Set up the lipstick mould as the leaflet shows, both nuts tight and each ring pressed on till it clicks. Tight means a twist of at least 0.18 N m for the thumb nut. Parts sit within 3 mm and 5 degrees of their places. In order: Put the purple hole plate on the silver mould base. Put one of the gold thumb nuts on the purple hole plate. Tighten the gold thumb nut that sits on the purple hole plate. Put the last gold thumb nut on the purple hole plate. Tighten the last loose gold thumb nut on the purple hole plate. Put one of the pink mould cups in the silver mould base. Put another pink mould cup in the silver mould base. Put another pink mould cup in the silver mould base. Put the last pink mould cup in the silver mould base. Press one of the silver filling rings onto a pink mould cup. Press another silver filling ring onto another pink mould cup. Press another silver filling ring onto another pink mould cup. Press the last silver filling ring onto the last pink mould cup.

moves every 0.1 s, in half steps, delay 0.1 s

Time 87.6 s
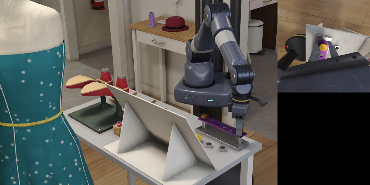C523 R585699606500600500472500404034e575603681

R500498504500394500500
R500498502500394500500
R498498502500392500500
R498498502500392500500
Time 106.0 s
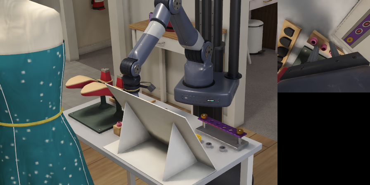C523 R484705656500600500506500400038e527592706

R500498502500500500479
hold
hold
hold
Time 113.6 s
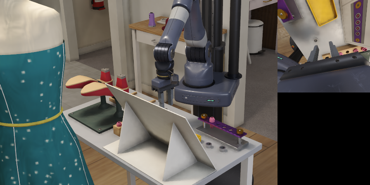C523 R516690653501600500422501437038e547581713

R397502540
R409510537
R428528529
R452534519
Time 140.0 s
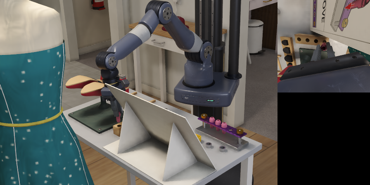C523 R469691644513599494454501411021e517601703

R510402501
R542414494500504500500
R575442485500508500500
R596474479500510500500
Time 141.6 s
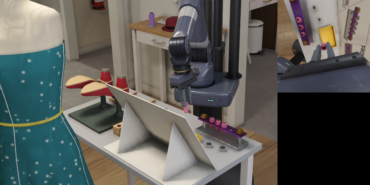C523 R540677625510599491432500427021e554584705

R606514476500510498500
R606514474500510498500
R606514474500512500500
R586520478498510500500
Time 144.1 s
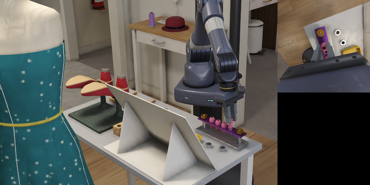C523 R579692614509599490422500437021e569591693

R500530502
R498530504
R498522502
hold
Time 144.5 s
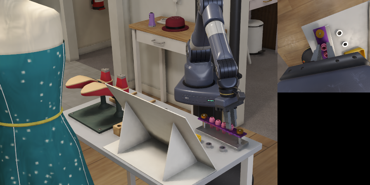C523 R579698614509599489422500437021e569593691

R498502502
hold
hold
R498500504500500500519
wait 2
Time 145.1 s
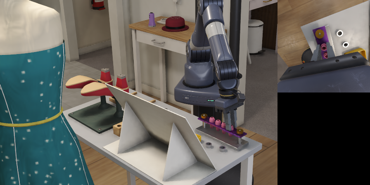C523 R579699614509599489422500437022e569593691

hold
hold
hold
R498486498
R498464496500496500500
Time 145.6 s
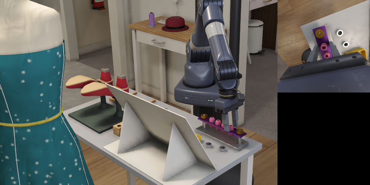C523 R579699615509599490422500437040e569593691

R494454476500480502500
R488462443502454504500
R483484425505434506500
R477502428505422508500
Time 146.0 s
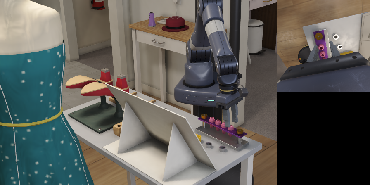C523 R578692608509599492435500424040e569595688

R473516448503416510500
R470528483501414510500
R471538511501422510500
R472546523499430508500
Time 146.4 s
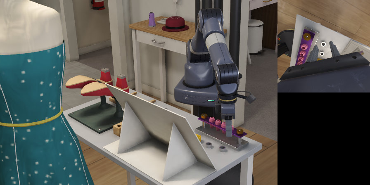C523 R572695597505600500490500400040e567608677

R480546520499448506500
R489530509
R496518504500494500500
R498506502
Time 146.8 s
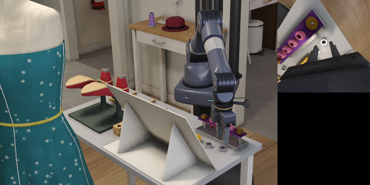C523 R568704600500600500528500404040e567609676

hold
hold
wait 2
R498516502
R498534502
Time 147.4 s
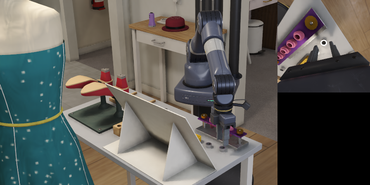C523 R568705600500600500528500404040e567609676

R498540504
R501534506
R500520504
hold
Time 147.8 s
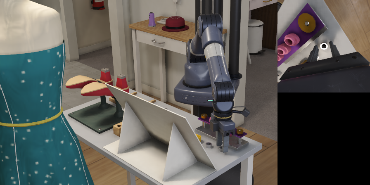C523 R568713600500600501528500404040e567613674

hold
hold
R500498502498500500460
hold
R498498502500500500500
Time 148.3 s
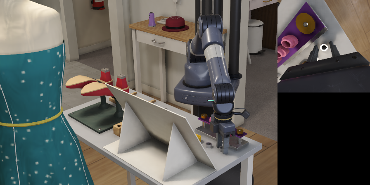C523 R568714600500600500528500404037e567613674

hold
hold
hold
R500486504
R500464504
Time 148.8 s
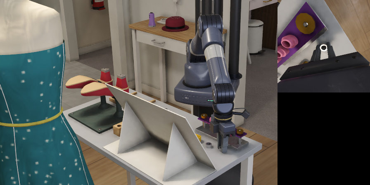C523 R568714600500600500528500404023e567613674

R500450502
R498450500
R498466500
R498484502
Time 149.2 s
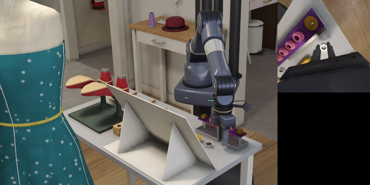C523 R568706600500600500528500404023e567609676

hold
hold
R503472508500514500500
R508450515500530500500
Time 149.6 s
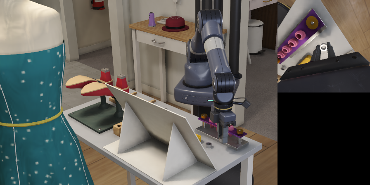C523 R568704600500600500528500404023e567608677

R515452531500554500500
R522466540500578500500
R524474542500586500500
R524478542500588500500
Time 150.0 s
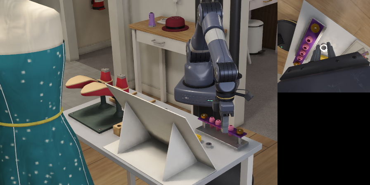C523 R571695606500600500488500401023e568601683

R522480538500586500500
R521482532500578500500
R516496523500554500500
R510512515500530500500
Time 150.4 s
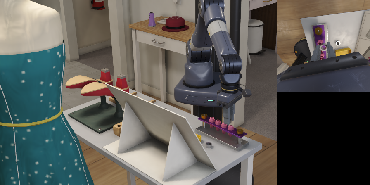C523 R577691614500600500432500427023e570595689

R503514508500514500500
R500508502500504498500
hold
hold
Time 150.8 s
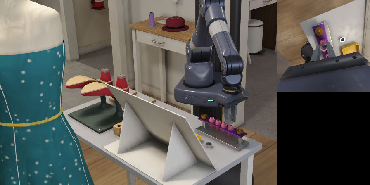C523 R578693615500600500422500437023e571594689

hold
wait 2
R500504500
R502510500
R502510502
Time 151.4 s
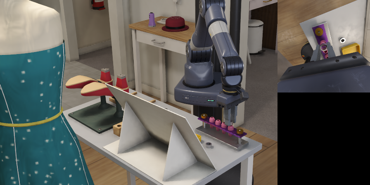C523 R578694615500600500422500437023e571595689

R500510504
R498510502
R498512502
R498512504
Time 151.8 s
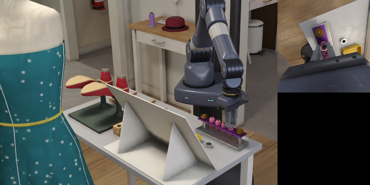C523 R579697615500600500422500437023e571596688

R498508504
R498508504
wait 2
R496496504
R496488502
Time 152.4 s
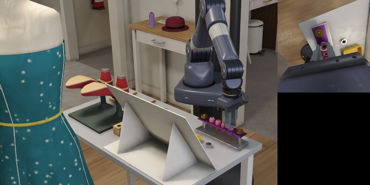C523 R579697615500600499422500437023e571596688

R496486502
hold
hold
hold
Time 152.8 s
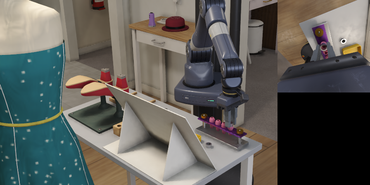C523 R578696615501600500422501437023e571595688

R496504502
R496510502
R496510502500500502500
hold
hold
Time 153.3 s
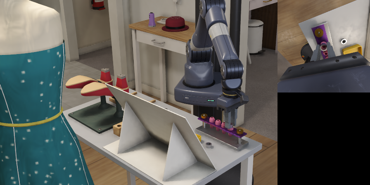C523 R578697615500600500422500437023e571596688

R496500502500500500517
hold
hold
hold
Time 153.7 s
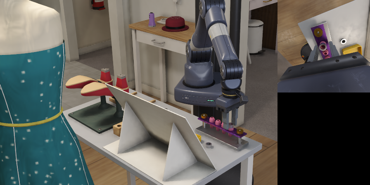C523 R578697615500600500422500437040e571596688

R500496502
R498476504
R493458509
R468458527
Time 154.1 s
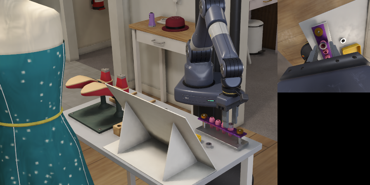C523 R578694615500600500422500437040e571595689

R442472548
R431490557
R430506561
R426512563
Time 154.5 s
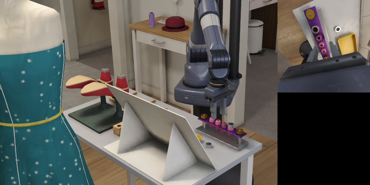C523 R566690625501600500422500437040e566588697

R426512563
R424514564
R426514561
R424514564
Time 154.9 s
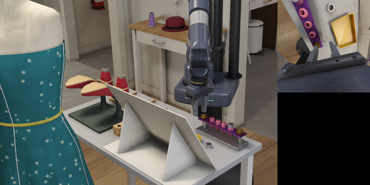C523 R550693639501600500422500437040e559583705

R420512566
R422512566
R426516563
R443530550
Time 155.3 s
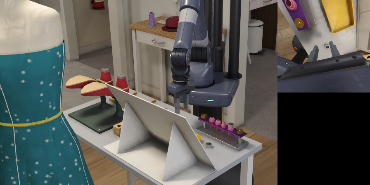C523 R533696653501600500422500437040e553580712

R467540529
R487536513
R499524506
R502510502
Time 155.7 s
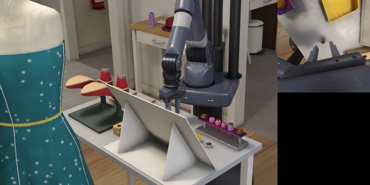C523 R526704659501600500422500437040e548582711

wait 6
R500500500
hold
hold
hold
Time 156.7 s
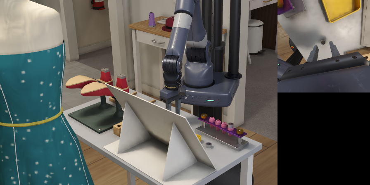C523 R527705659500600500422500437040e548582710

R502520500
R502538500
R502542502
R500534502
R500520502
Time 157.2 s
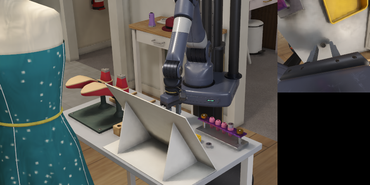C523 R527711659500600500422500437040e546585705

hold
hold
hold
R498498502500500500460
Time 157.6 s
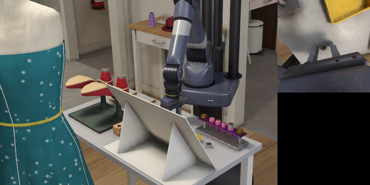C523 R527714659500600500422500437040e546586704

hold
R500500500
hold
hold
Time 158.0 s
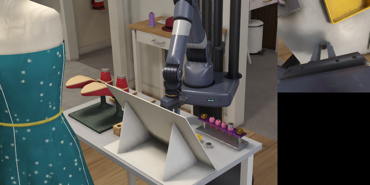C523 R527714659500600500422500437024e546586704

hold
R500488502
R502468500
R502456500
R502454500
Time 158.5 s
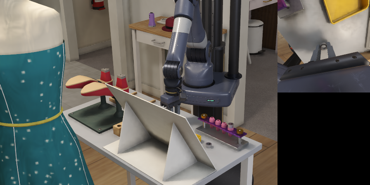C523 R527710659500600500422500437023e547585706

R502464500
R502482502
R500496502
hold
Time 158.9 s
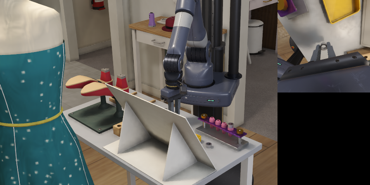C523 R528704659500600500422500437023e549582710

hold
R517490486
R537478472
R559468462
R570464457
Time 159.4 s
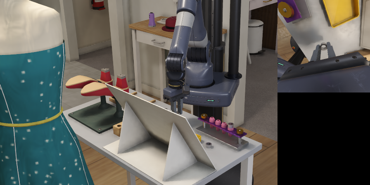C523 R532702655500600500422500437023e551582710

R578462452
R578464452
R576464452
R572464455
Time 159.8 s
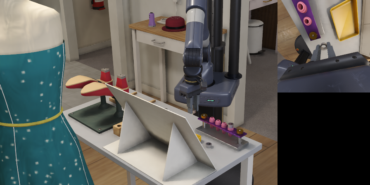C523 R548694645500600500422500437023e559581709

R564478458
R551496465
R530512477
R511520491
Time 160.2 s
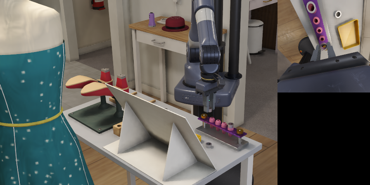C523 R562689635500600500422500437023e564583705

R504518498
R500512502
hold
hold
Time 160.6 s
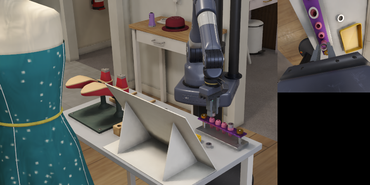C523 R564693634500600500422500437023e565585702

hold
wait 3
R498506502
R498514502
R498514502
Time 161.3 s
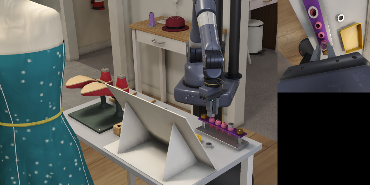C523 R564694634500600500422500437023e565585702

R498510502
R498508502
R500510502
R500510502
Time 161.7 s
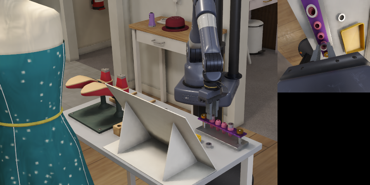C523 R564697634500600500422500437023e564586700

R498510502
R498510502500500500500
hold
hold
R498498500
